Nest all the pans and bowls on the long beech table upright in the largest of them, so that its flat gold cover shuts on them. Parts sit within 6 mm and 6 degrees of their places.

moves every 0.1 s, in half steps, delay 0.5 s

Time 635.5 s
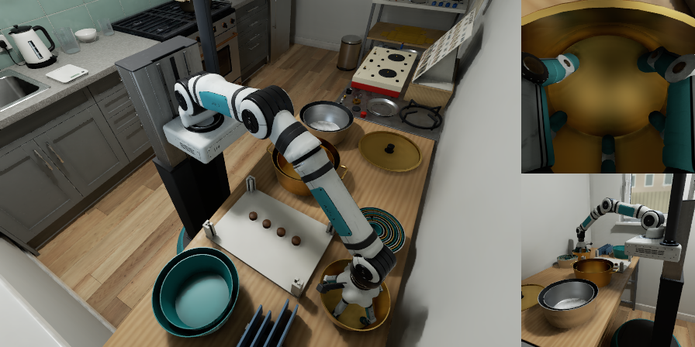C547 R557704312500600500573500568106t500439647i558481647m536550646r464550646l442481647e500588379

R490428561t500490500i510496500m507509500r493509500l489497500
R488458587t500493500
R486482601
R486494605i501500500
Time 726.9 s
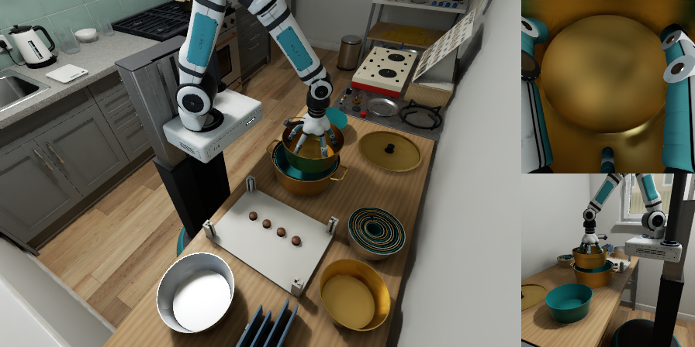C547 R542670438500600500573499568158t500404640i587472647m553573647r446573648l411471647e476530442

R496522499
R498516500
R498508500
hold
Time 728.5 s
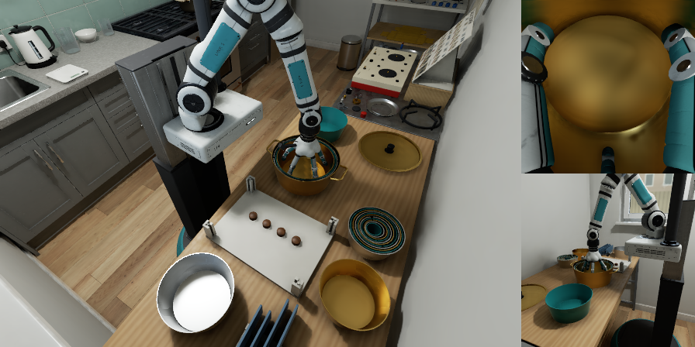C547 R539696439500600500573500568158t500409646i587472646m554574646r447573648l414473648e497541441

R497410495t500509500i491503500m494492500r505492500l509503500
R494402485t500510500i490503500r506492500l509503500
R491416456t500507500i497501500m497496500r502497500l505501500
R485440425t500500499i497501500m498496500r502497500l503501500
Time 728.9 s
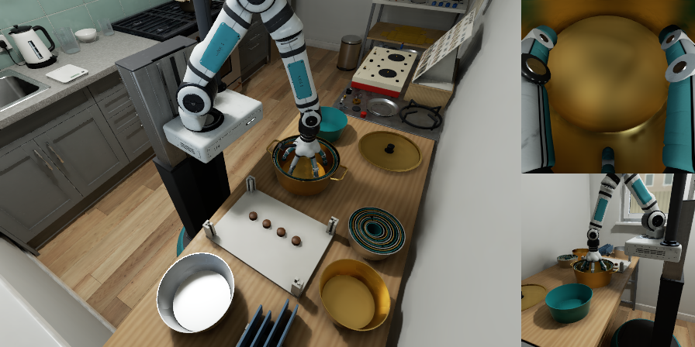C547 R539696439500600501573500568158t500410647i585472647m553573646r447573647l415473646e497541441

R481468404t500499500
R478488395t500501500i498501499
R470500394t500502501i497501501m497496501r502497501l505502501
R461502397t500510501i487504501m491487501r509488501l515505501
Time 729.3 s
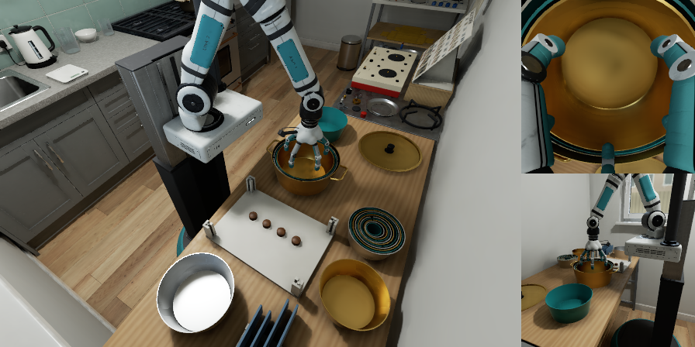C547 R539677437500600501573499568142t500422647i574476647m547565647r454563647l425476647e482532441

R448500403t500500499i500500499m499500500r500501500l501500500
R438500407t500499499i503499499m502504499r498503499l496498499
R428500414m505507499l492497499
R423500421t500499500
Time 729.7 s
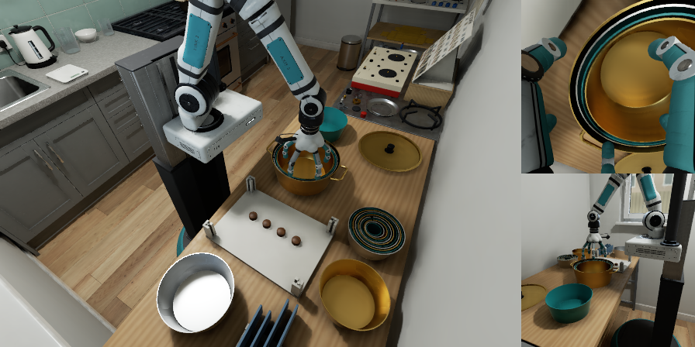C547 R535671416500600501573499568137t500423647i572476647m545561647r455562647l427477647e473529435

R421500423
R419500425
R417500424
R417500424
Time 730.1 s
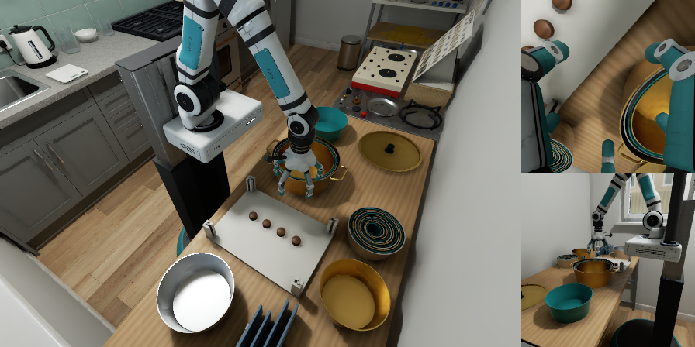C547 R524671395500600501573499568133t500425646i570477647m543559647r456560647l430477647e470529429

R419502425
R421502423
R421500423
R421500421
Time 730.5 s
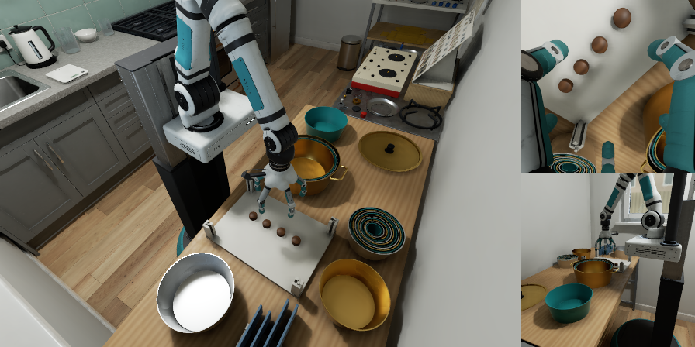C547 R507671379500600501573499568136t500424646i572476647m544561647r455562647l428477647e465528424

R421500421498500502500
R421500421
R423502421
R426502420
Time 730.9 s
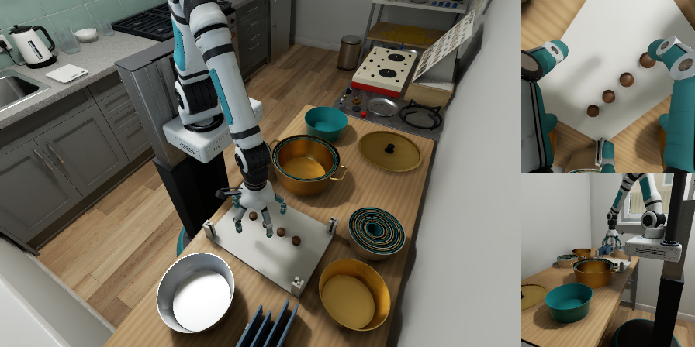C547 R491671362500600501573499568136t500424646i572476647m544561647r455562647l428477647e460529418

R426500418
R426500418
R428502420
R431508424
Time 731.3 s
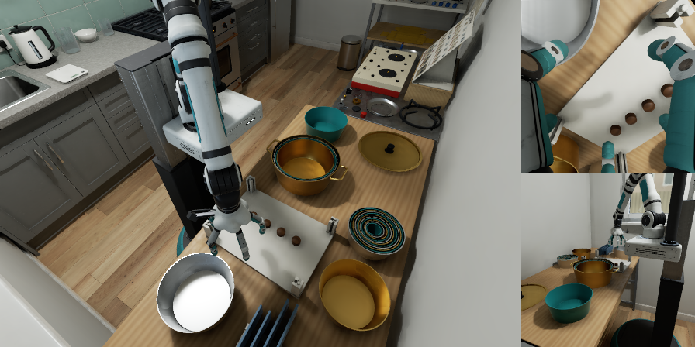C547 R474671345500600501573499568136t500424646i572476647m544561647r455562647l428477647e456531410

R445528441
R462544460
R481542481
R495528495
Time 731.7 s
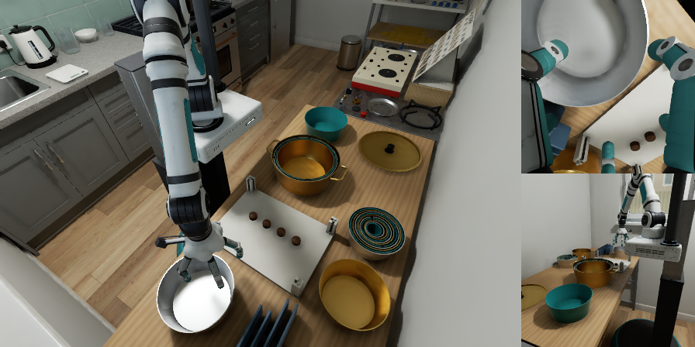C547 R459671327500600501573499568136t500424646i572476647m544561647r455562647l428477647e451536400

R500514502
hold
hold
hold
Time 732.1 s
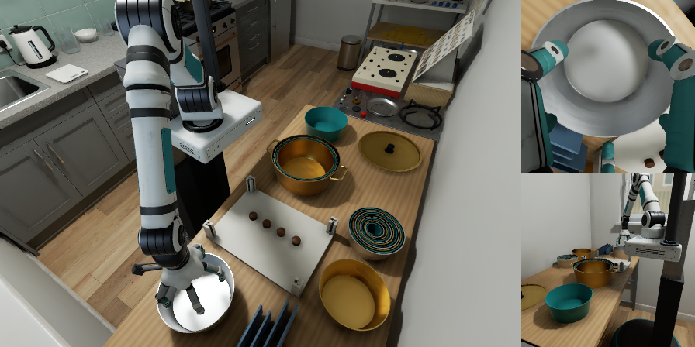C547 R448678315500600501573499568136t500424646i572476647m544561647r455562647l428477647e447543388

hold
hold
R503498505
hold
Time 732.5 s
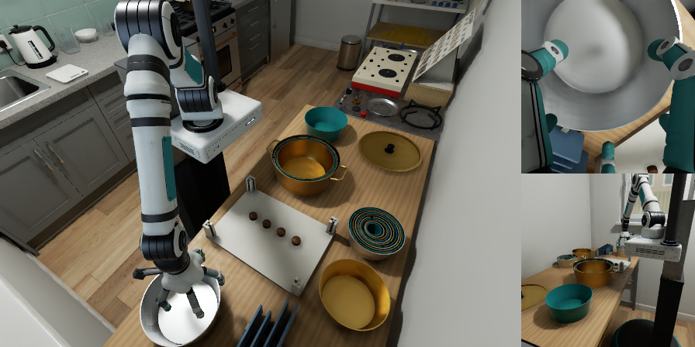C547 R448681315500600501573500568136t500424646i572476647m544561647r455562647l428477647e446545386

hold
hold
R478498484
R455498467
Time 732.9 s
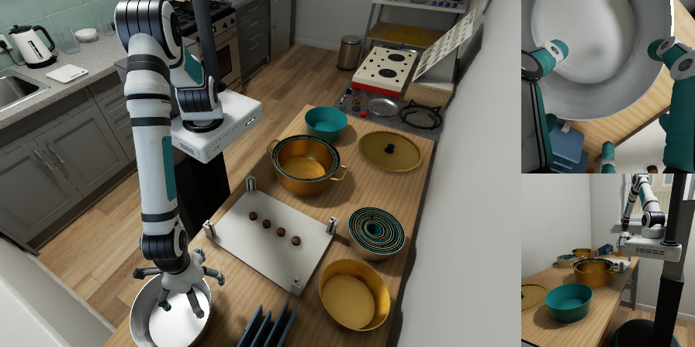C547 R448681315500600501573500568136t500424646i572476647m544561647r455562647l428477647e446545386

R442498458
R444498459
R456498469498500500500
R471498479
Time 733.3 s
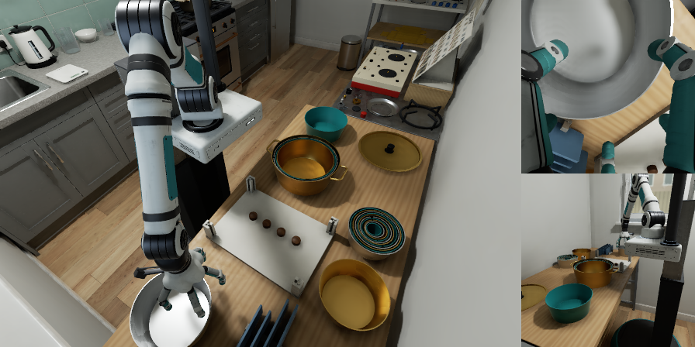C547 R448681315500600501573500568136t500424646i572476647m544561646r455562647l428477647e447545386

R487498492
R496498499
hold
hold
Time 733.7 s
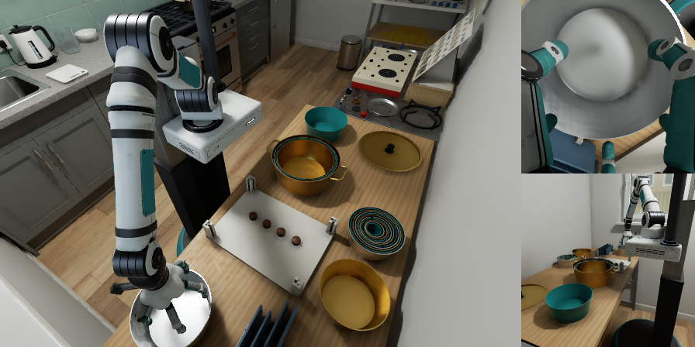C547 R437681305500600501573500568136t500424646i572476647m544561646r455562647l428477647e442549381

R502514502
R502532502
R500548502
R500558502
R499560504
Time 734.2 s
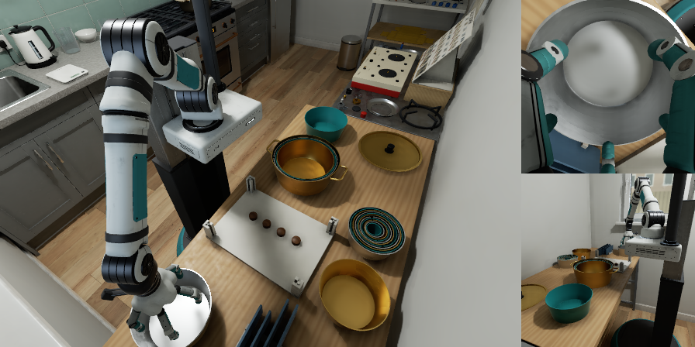C547 R434681303500600500573500568136t500424646i572476647m544561646r455562647l428477647e440551380

R501552504
R502536502
R500522502
R499510504
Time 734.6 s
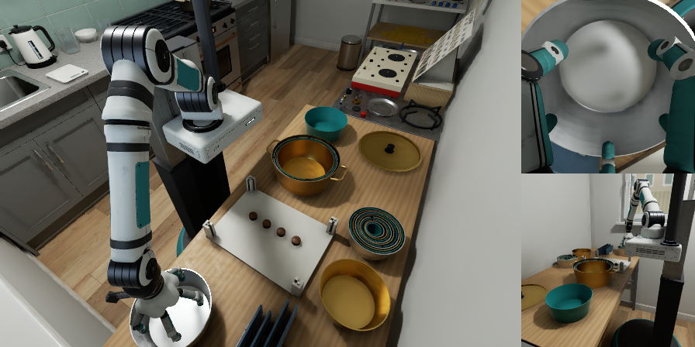C547 R434687303500600500573500568136t500424646i572476647m544561646r455562647l428477647e440554377

hold
hold
R500496502
Rl499500500
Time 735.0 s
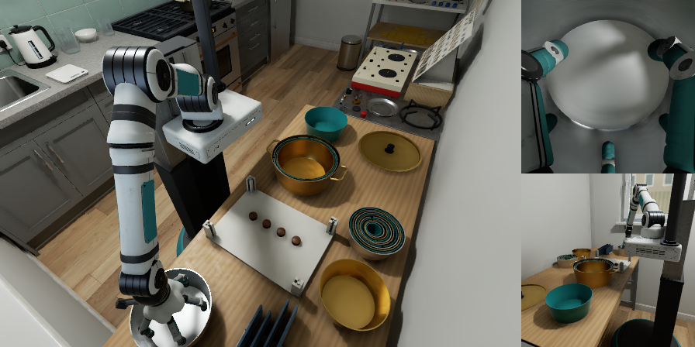C547 R434699303500600500573500568136t500424646i572476647m544561646r455562647l428477647e440561372

Rt500493499i507498499m504506499r496505499l493498499
Rt500479495i520494495m513518495r488517495l480493495
Rt500469488i532490487m520528487r480527487l468489487
Rt500468483i533489483m520528483r480528483l467489483
Rt500470483m519527483r481526483
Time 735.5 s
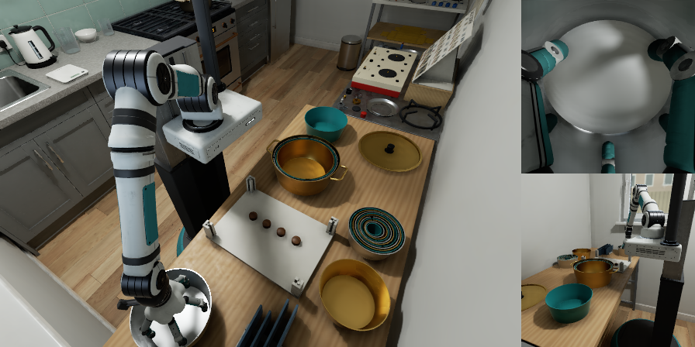C547 R434700303500600500573500568136t500424646i572476647m544561646r455562647l428477647e439562371

Ri531490482m520527482r481527482l469491482
Rt500466478i536489476m523533476r477532476l464490477
Rt500462474i541489471m526538470r474537470l459489472
Rt500458469i545487465m528542463r472541464l455488466
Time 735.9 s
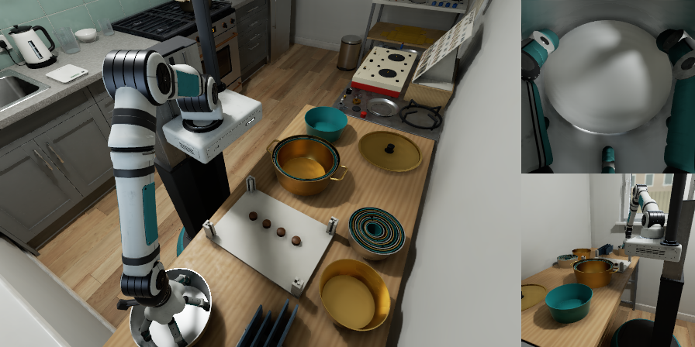C547 R434700303500600500573500568156t500413644i582473646m550569646r450569646l418473645e439561371

Rt500454463i549487458m531546456r469545456l451487459
Rt500472483i540490471m525538470r475538469l460491472
Rt500479490
Rt500474487
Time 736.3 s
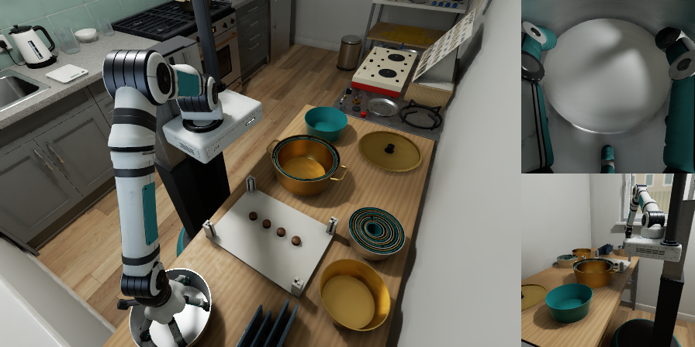C547 R434700304500600500573500568155t500411643i582471646m550567647r450567647l418471646e439562371

Rt500471484r474536469l459489469
Rt500468483i541487469m524536471r474534471l458487468
Ri542487468r474534470l458486467
Rt500468482m525536470
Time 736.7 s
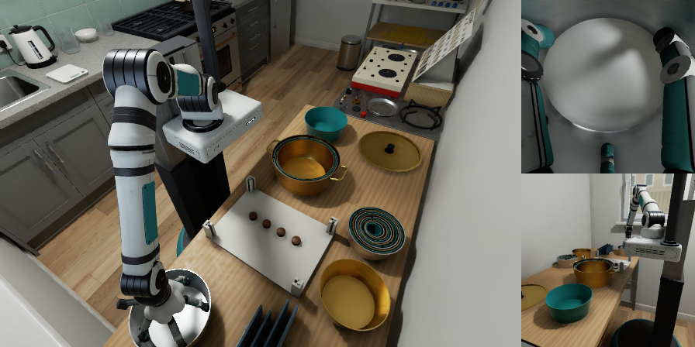C547 R434699303500600500573500568155t500410642i581471649m550567649r450567649l418471648e439561371

hold
hold
hold
hold
R501496504
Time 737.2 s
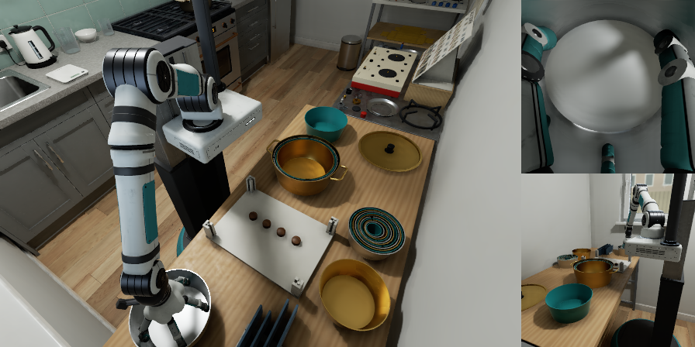C547 R434699303499600499573501568156t500411644i581473649m550568649r450568649l418472649e440561372

R501486504
R500468502
R500456502
R500456502
R500466502
R500480502
hold
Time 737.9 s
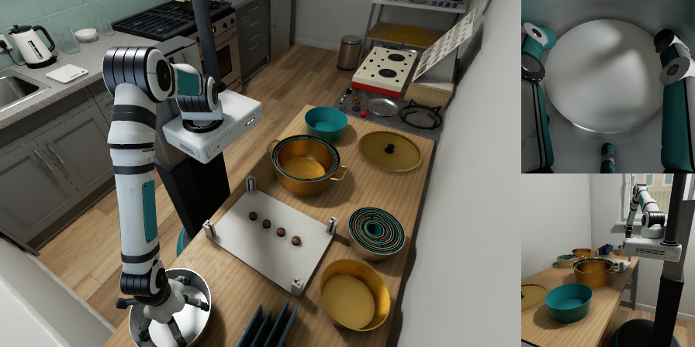C547 R434698303500600500573500568155t500411644i581473649m550567649r450567650l418472649e440560372

hold
hold
R500472502
R500446502
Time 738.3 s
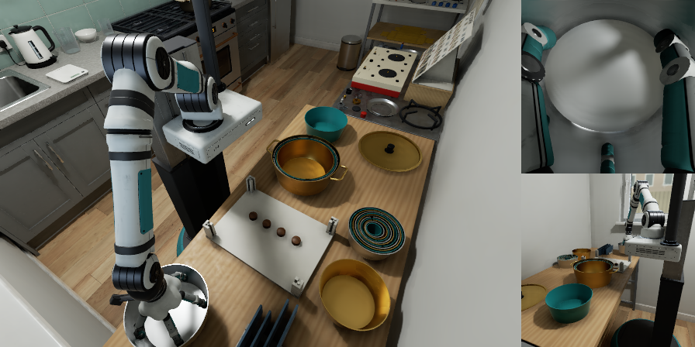C547 R434690303500600500573500568155t500411644i581473649m550567649r450567650l418472649e440556375

R501420504
R506406511
R524408528
R545426552
R562456570
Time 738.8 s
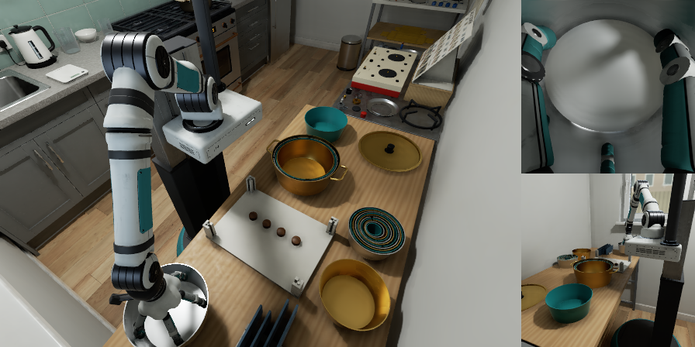C547 R434689303500600500573500568155t500411644i581473649m550567649r450568650l418472649e440555376

R569482580
R572496582
R574498582
R574496582
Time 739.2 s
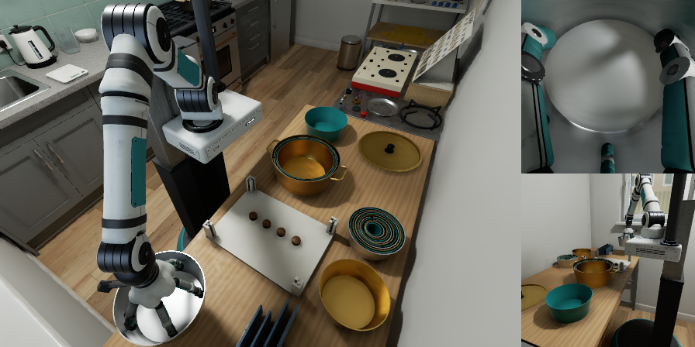C547 R436671306500600500573500568155t500411644i581473649m550567649r450568650l418471649e442545386

R574496582
R574496582
R574496580502500498500
R575496579
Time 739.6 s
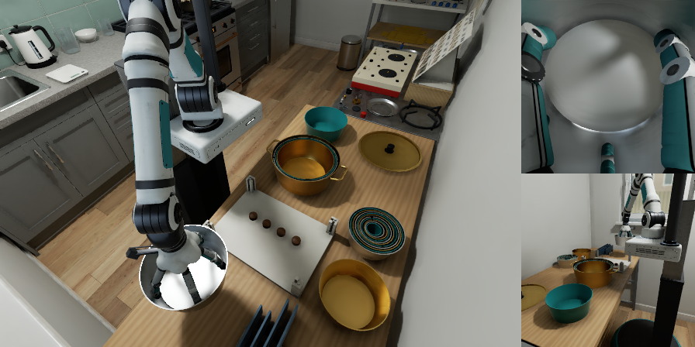C547 R451666322500600499573501568155t500411644i581473649m550567649r450568650l418471649e447536399

R577498577
R579498575
R579498575
R579496575
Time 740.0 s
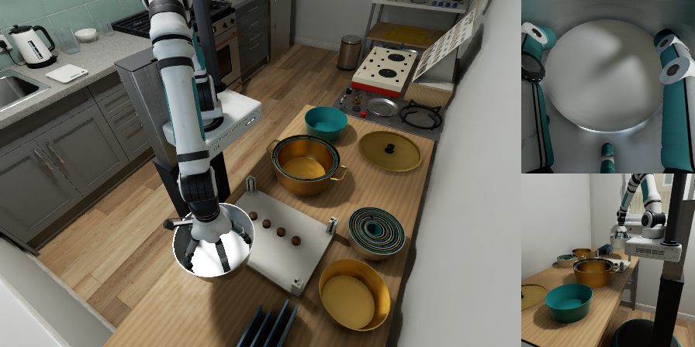C547 R467666339499600499573501568156t500411644i581473649m550567649r450568650l418471649e452531410

R580496573
R582498572
R582498572
R582496572
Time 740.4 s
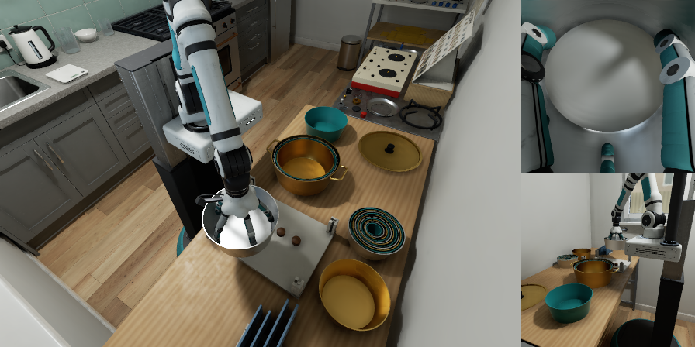C547 R484666356500600500573501568156t500410644i581473649m550567649r450568650l418471649e456528419

R582496572
R580498571
R577498575
R572496580
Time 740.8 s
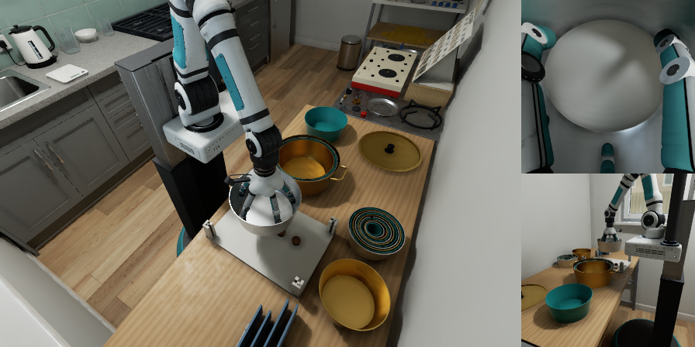C547 R501666372499600499573501568156t500410644i581473649m550567649r450568650l418471649e459527426

R565496587
R552496593
R543496598
R533496602
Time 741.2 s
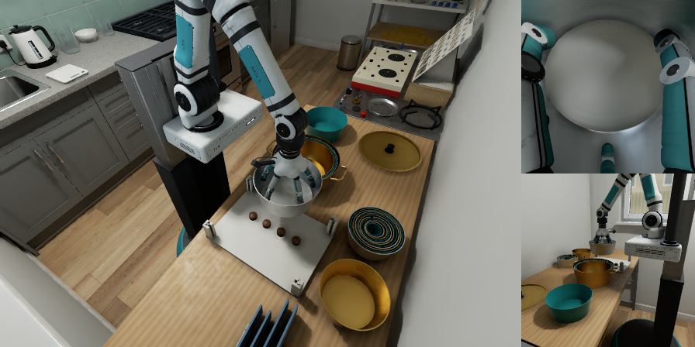C547 R519666388499600499573501568156t500410644i581473649m550567649r450568650l418471649e464527429

R524500605
R518514602
R516534592
R510564562
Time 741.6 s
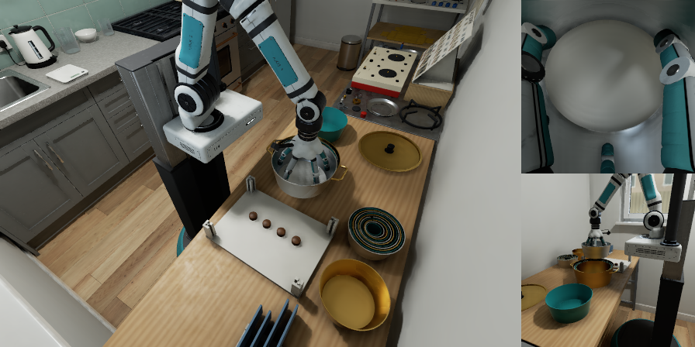C547 R533666407500600499573501568156t500410644i581473649m550567649r450568650l418471649e469528434

R505588531
R500592510
R500580500
R498556498
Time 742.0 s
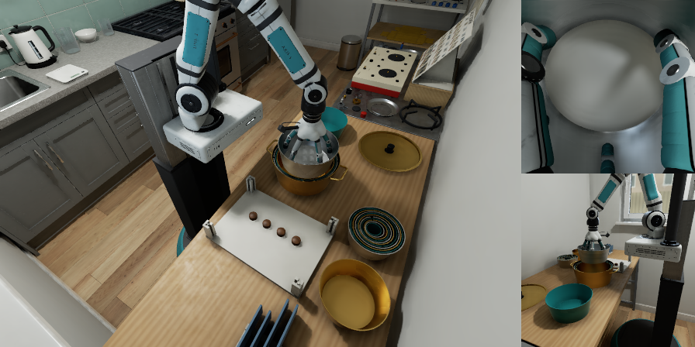C547 R538667430500600499573501568156t500410644i581473649m550567649r450568650l418471649e471528440

R498536498
R498524500
R498518500
R496510499
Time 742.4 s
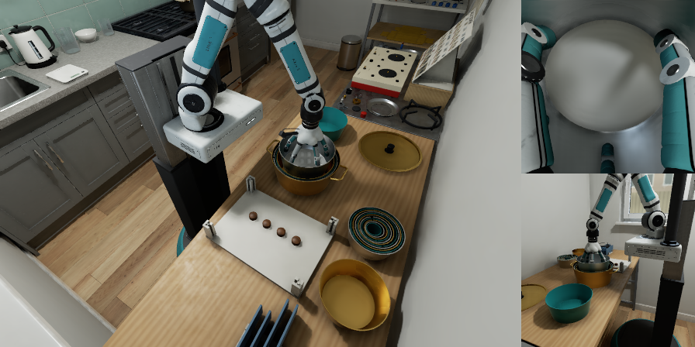C547 R540684439500600500573500568156t500410644i581473649m550567649r450568650l418471649e487534442

hold
hold
hold
hold
